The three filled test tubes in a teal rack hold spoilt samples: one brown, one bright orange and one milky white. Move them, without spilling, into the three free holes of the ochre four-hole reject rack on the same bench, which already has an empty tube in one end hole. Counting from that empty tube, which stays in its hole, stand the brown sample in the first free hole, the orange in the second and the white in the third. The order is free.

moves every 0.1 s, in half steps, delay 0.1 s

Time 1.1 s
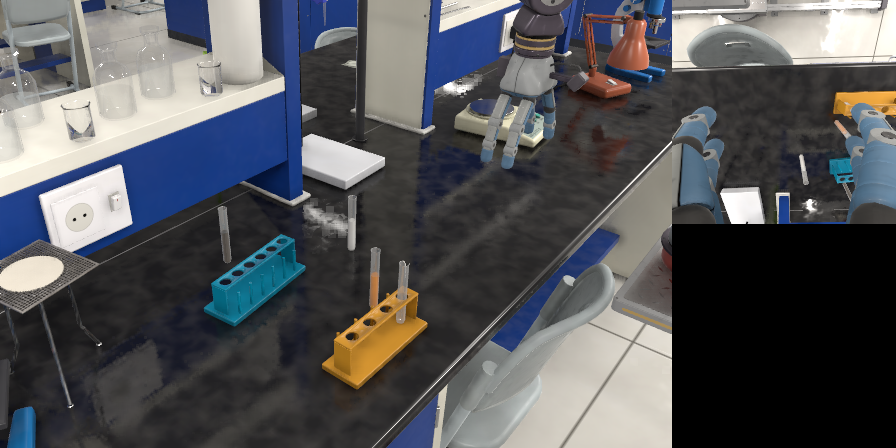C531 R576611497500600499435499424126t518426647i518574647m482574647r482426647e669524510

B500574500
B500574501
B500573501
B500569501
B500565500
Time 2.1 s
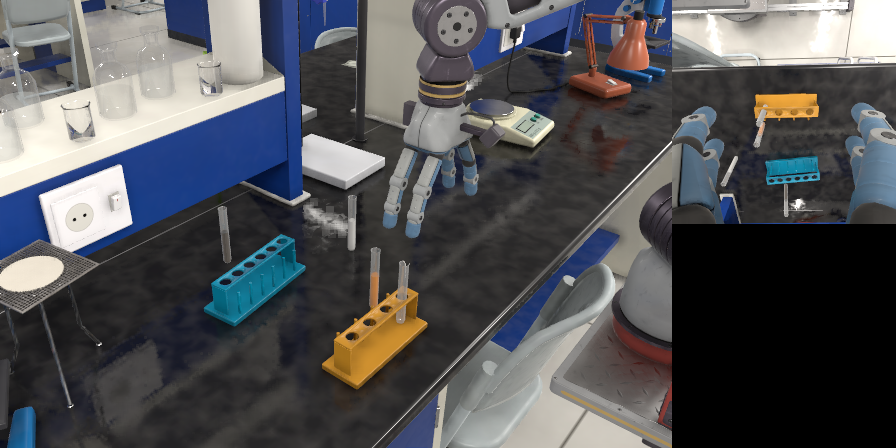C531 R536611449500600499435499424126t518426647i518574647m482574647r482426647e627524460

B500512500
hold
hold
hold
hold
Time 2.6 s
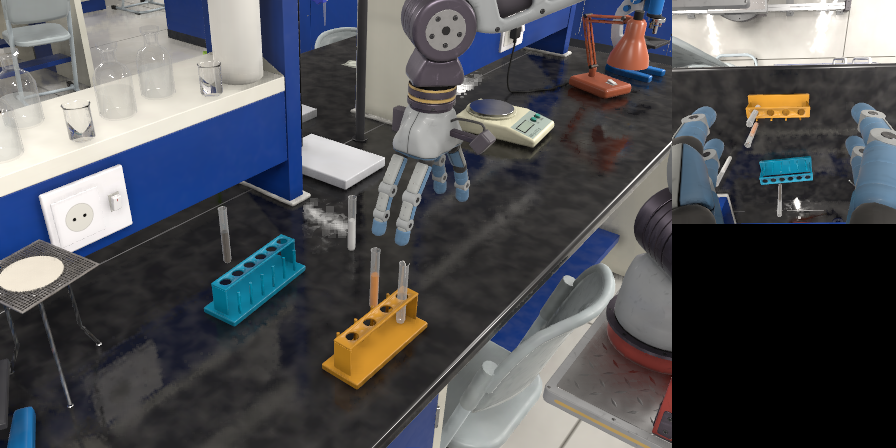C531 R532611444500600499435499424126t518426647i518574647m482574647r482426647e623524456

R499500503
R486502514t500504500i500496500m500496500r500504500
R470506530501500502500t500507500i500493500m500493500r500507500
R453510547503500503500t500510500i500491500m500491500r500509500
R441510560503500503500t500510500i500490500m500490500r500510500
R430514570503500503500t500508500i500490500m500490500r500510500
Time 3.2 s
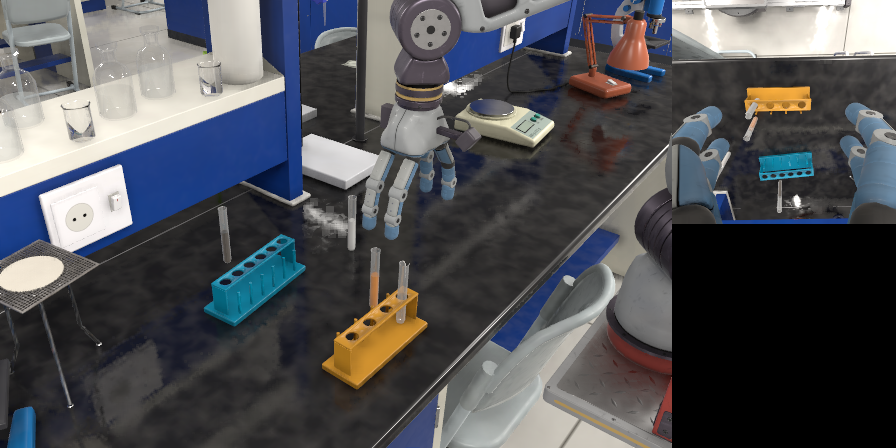C531 R528612448499600499436499424120t518432647i518568647m482568647r482432647e619525456

R424516577503500503500t500506500i500489500m500489500r500511500
R423516579504500505500t500505500i500489500m500489500r500511500
R421516580506500504500t500506500i500489500m500489500r500511500
R421514580506500504500t500507500i500489500m500489500r500511500
R420514578504500505500t500508500i500489500m500489500r500511500
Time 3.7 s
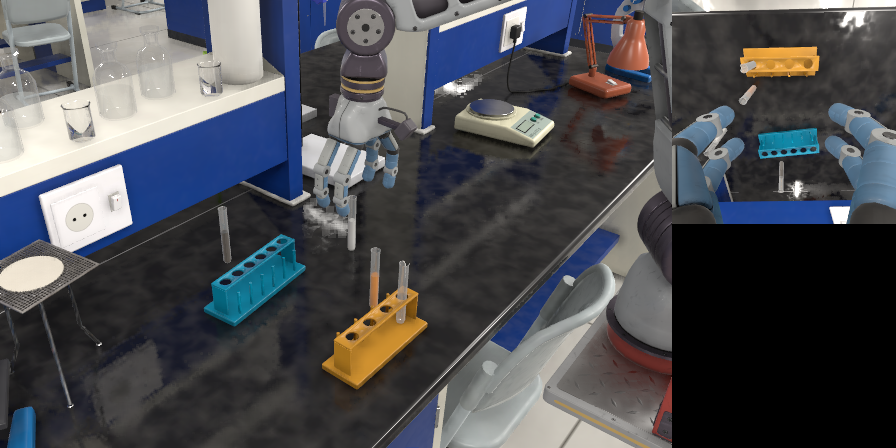C531 R510615466497600502436499424091t518444647i518551647m482551647r482449647e601529460

R423514579505500507500t500508500i500489500m500489500r500511500
R423514579505500507500t500508500i500489500m500489500r500511500
R421516580507500506500t500508500i500489500m500489500r500511500
R421516580507500506500t500508500i500488500m500488500r500512500
R422516578t500509500i500494500m500494500r500506500
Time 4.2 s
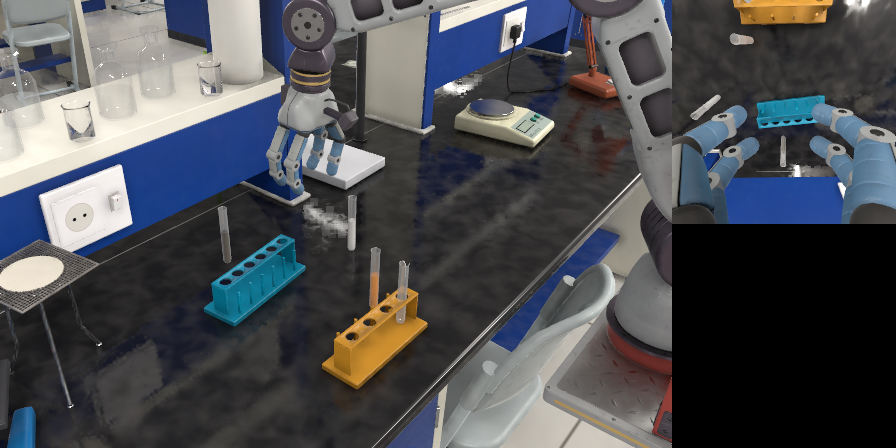C531 R490619486493600505436499423063t518457647i518535647m482535647r482465647e583538467

R422516578504500505500t500510500i500495500m500495500r500505500
R422520578504502505500t500511500
R422524578505502507500t500504499i500493498m500493498r500507498
R424532577505500507500t500514495i500477492m500477492r500523492
R426536576t500503500i500501500m500501500r500499500
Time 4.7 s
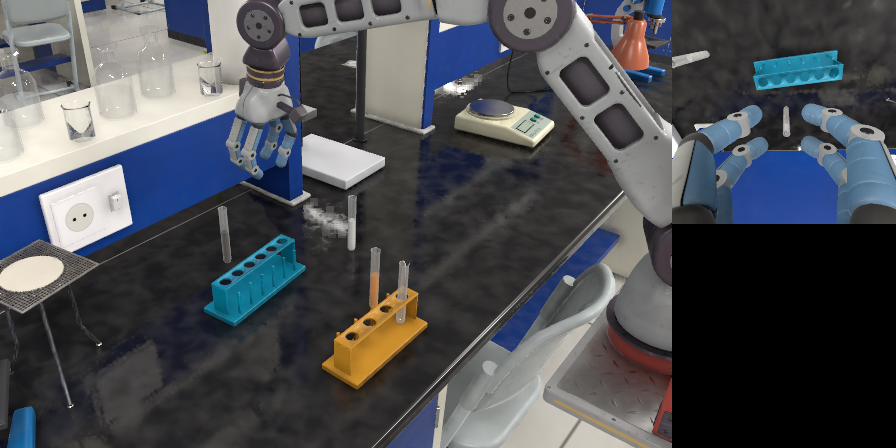C531 R468624508489599509435500424036t518472647i518524647m482524647r482476647e565552477

R430550570506500504500t500507499i500494499m500494499r500506499
R435562562t500497502i500512503m500512503r500488503
R453570545504500505500
R469572531
R484556514503500503500i500503501m500503501r500497501
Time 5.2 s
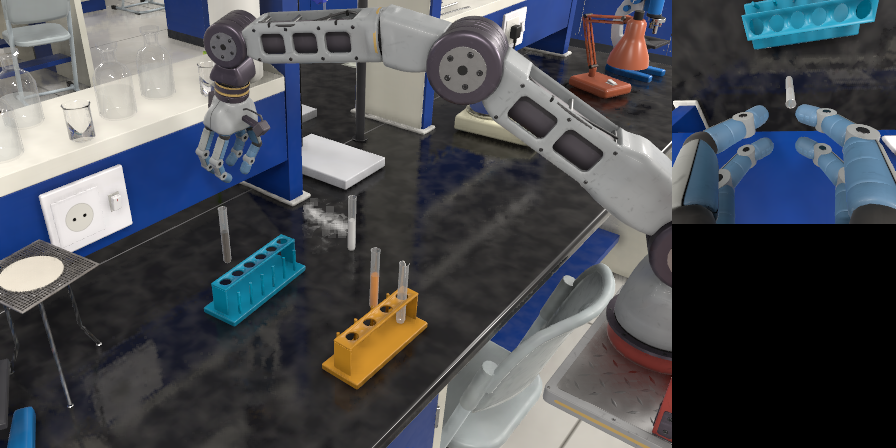C531 R451637524486598512435500424028t518477646i518521646m482521646r482479646e550574486

R490544508t500499500
R496522501
R500510500501500502500
hold
hold
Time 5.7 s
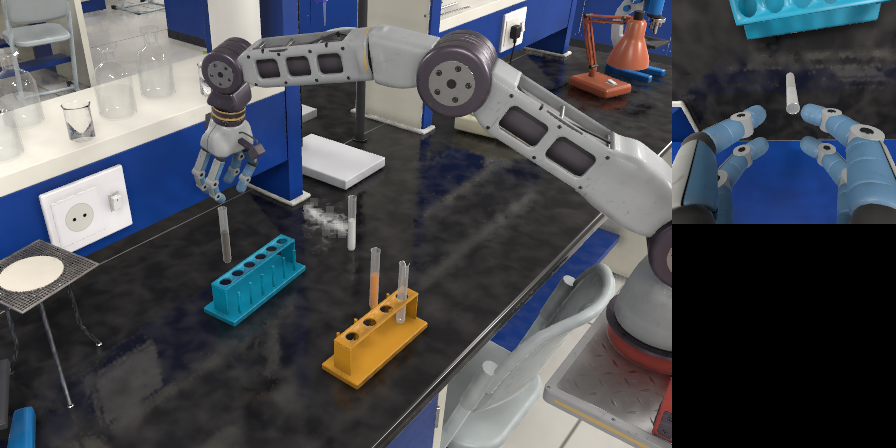C531 R449646526485598514435500424033t518475646i518525647m482525647r482475647e548577488

hold
R496510495505494507500
R490522491510486516500
R488532490516480520500
R487538494516480522500
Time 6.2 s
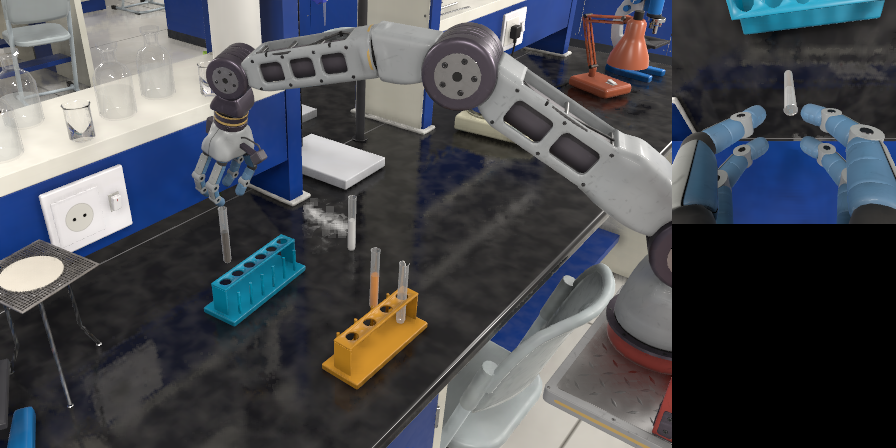C531 R448647526481597515437500422033t518475646i518525647m482525647r482475647e550574486

R487538498513484517500
R488532502506490511500
R491526505504496505500
R495518504
R496508501
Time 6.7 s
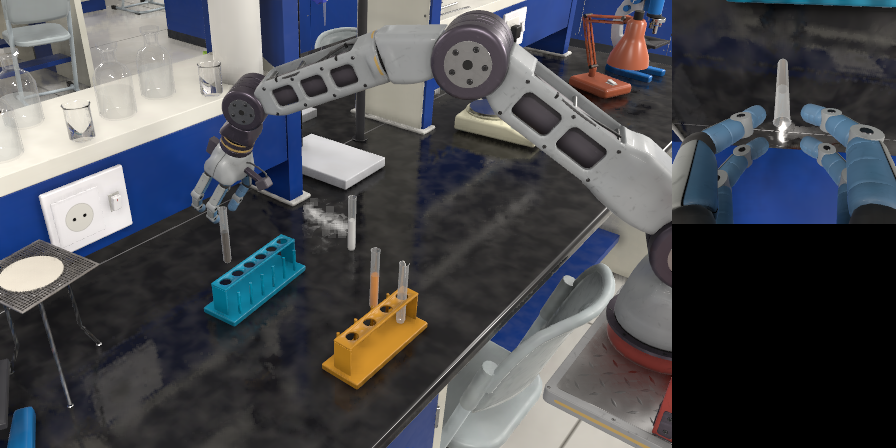C531 R445656525466592521448500415033t518475646i518525647m482525647r482475647e552570485

hold
hold
Rt500501500i500498500m500498500r500502500
Rt500505500i500495500m500495500r500505500
Rt500508500i500491500m500491500r500509500
Rt500510500i500489500m500489500r500511500
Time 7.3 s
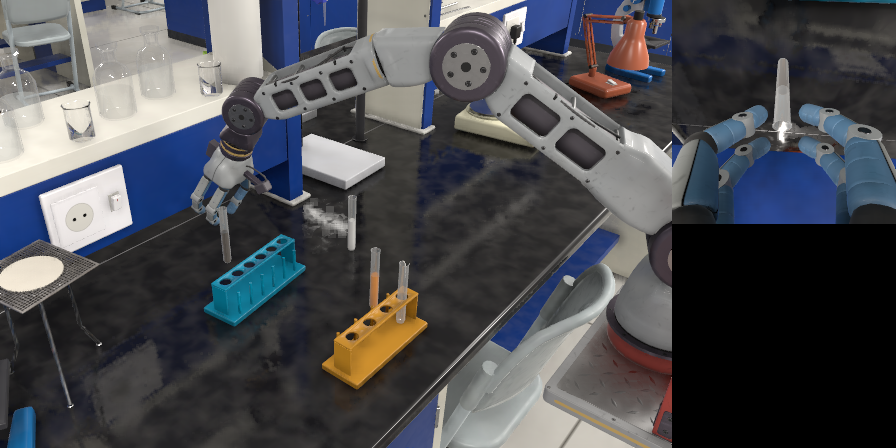C531 R444657526465591522447500415027t518478646i518522647m482522647r482478647e551571485

Rt500505500i500499499m500499499r500501499
Rt500509497i500486495m500486495r500514495
Rt500521489i500468483m500469483r500531483
Rt500531480i500455469m500457470r500543470
R500498500t500533479i500457468m500464472r500536472
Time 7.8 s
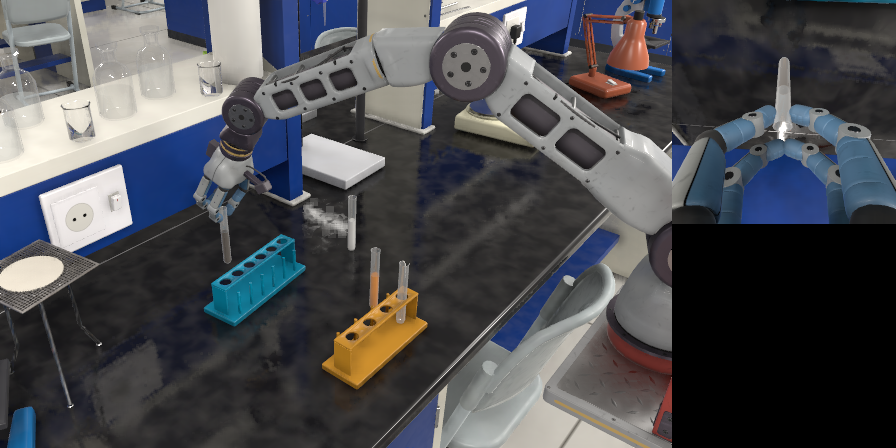C531 R444657526465591522447500415009t518487645i518512645m482505642r482495642e551571485

R500488500i500457468
R500472500m500465473r500535473
R500452500
R502436499
R510422492
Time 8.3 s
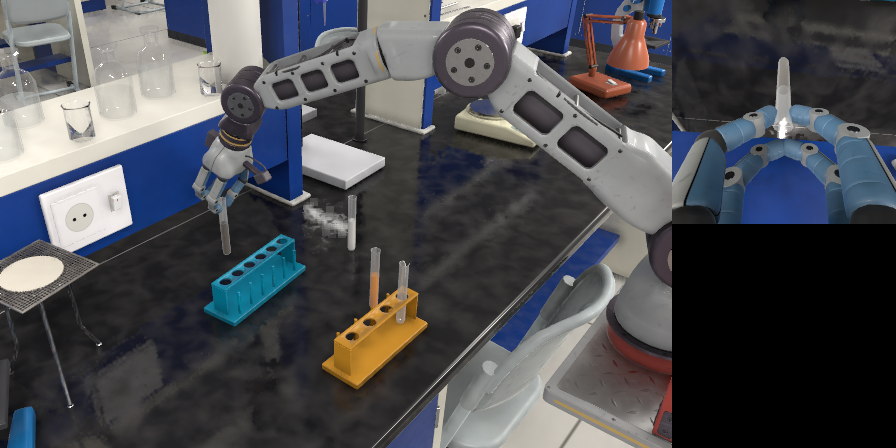C531 R444651526465591522448500415008t518488645i518512645m482505642r482495642e552569484

R522416484
R545426465500496500500
R562446449499490498500
R575470438499484498500
R578488435499480498500
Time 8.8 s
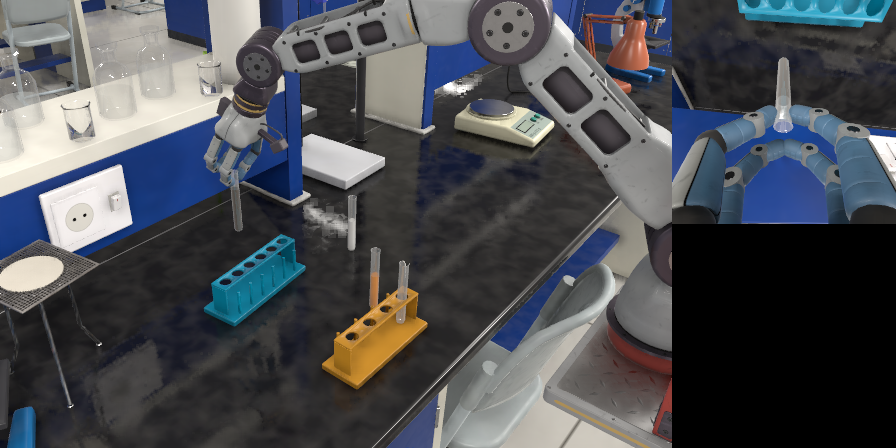C531 R454634518464591520451500413008t518488645i518512645m482505642r482495642e562556480

R582498432500478500500
R583498431498476501500
R584500433497472499500
R582498434499470498500
R582500432499470498500
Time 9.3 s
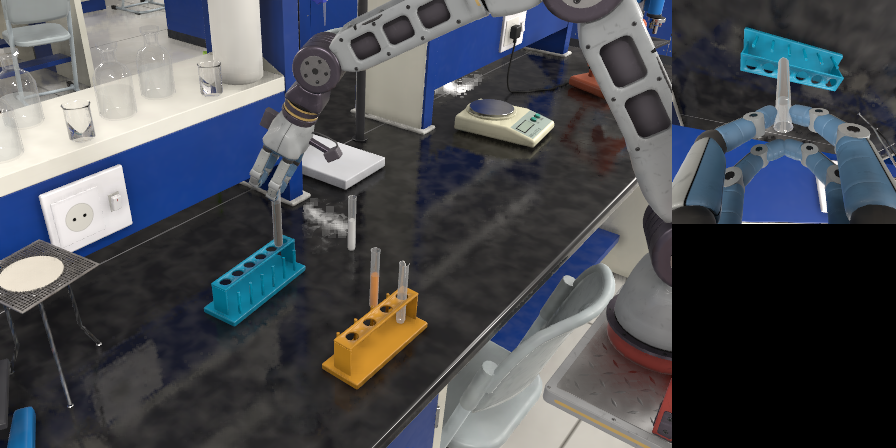C531 R474633501461591512471500404008t518488645i518512645m482505642r482495642e581540472

R582500432499470498500
R582500432499470498500
R582498432499470498500
R583498431499472498500
R582500432497474499500
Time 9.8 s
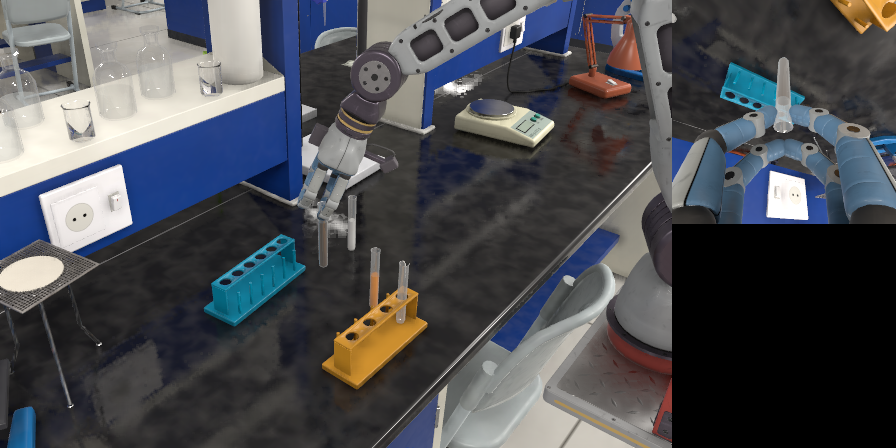C531 R495633484459591502496501400008t518488645i518512645m482505642r482495642e599530465

R582500434497476499500
R579502437499478498500
R569502443500482500500
R557506453500488500500
R541512468499494498500
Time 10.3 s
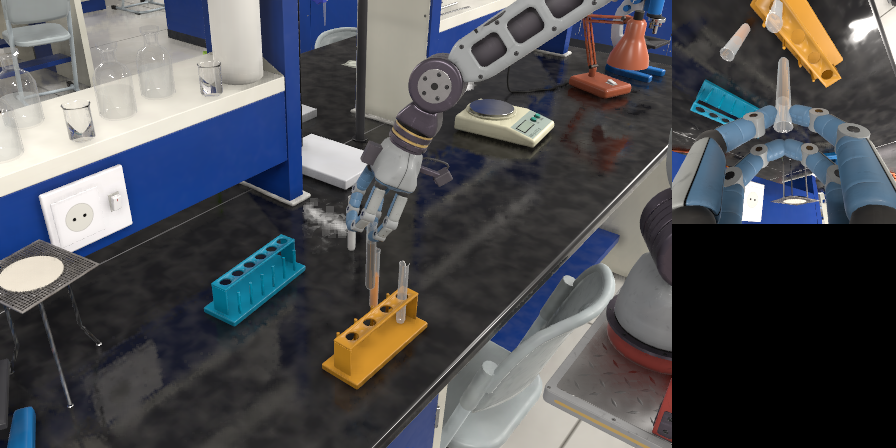C531 R514633468459591495514501401008t518488645i518512645m482505642r482495642e617525460

R527516480
hold
R505504496
R500500500
hold
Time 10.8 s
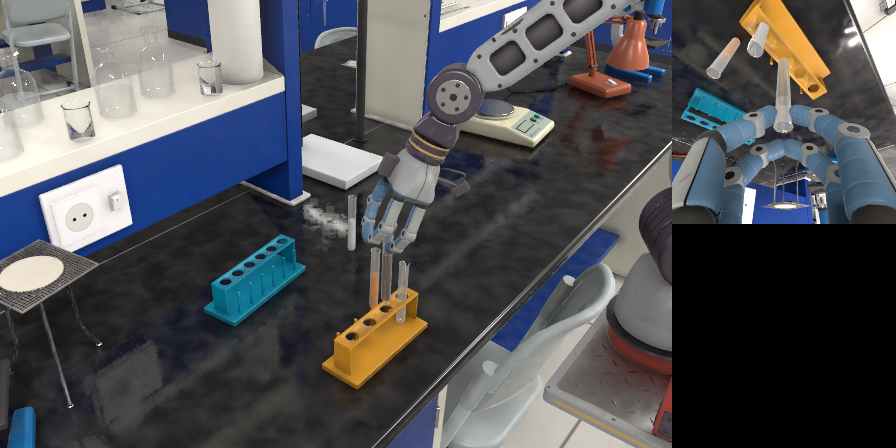C531 R519636464460591494516500401008t518488645i518512645m482505642r482495642e621525459

hold
hold
hold
hold
R502504499499500503500
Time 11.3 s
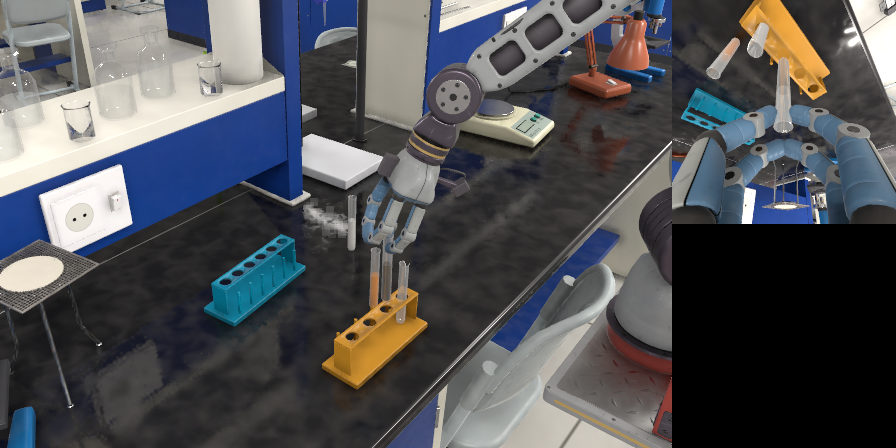C531 R519636464460592494516500401008t518488645i518512645m482505642r482495642e621525459

R504508501499500504500
R506514500
R504518501501500504500
R504528499
R502536499
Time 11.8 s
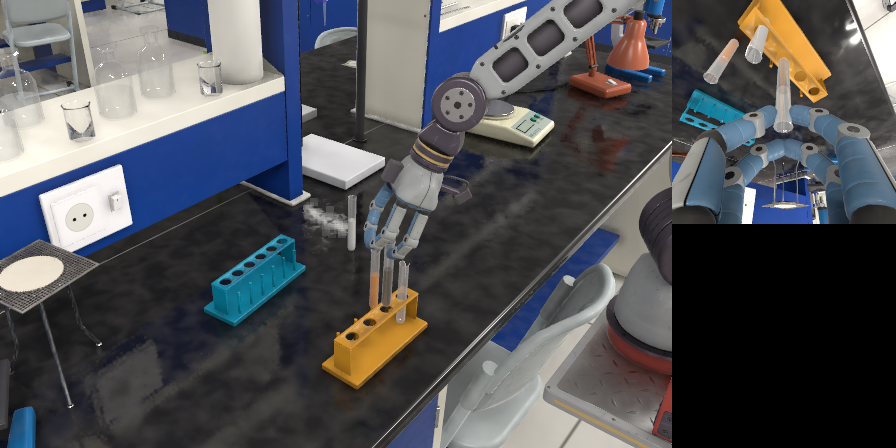C531 R520639465458590494516501401008t518488645i518512645m482505642r482495642e621525459

R500546500
R500550500
R500550500
R502546499
R500534500
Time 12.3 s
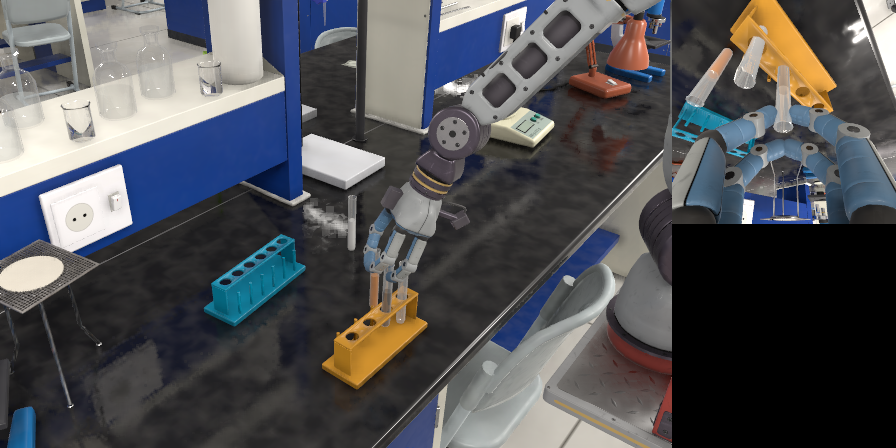C531 R520650464458590494516501401008t518488645i518512645m482505642r482495642e613526460

R500522500
R500512500
R500506500
hold
hold
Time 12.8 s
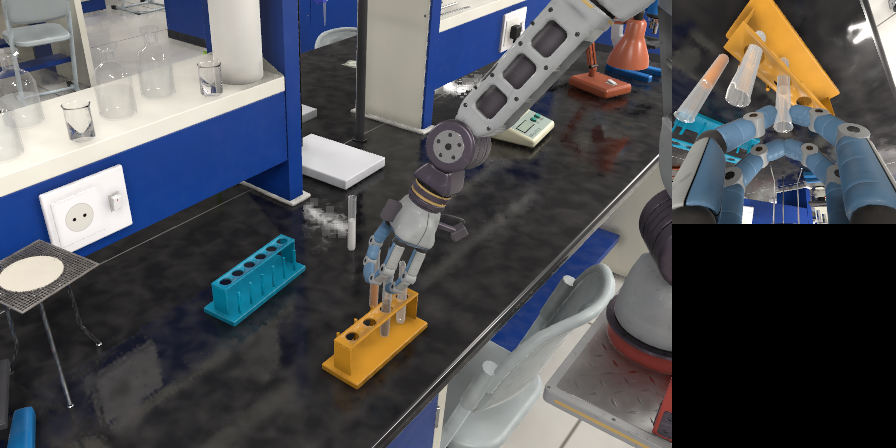C531 R520655465457590494516501401008t518488645i518512645m482505642r482495642e608527460

hold
Rt500517492i500475488m500480489r500520489
Rt500499500i500499500m500499500r500501500
Ri500501500m500501500r500499500
hold
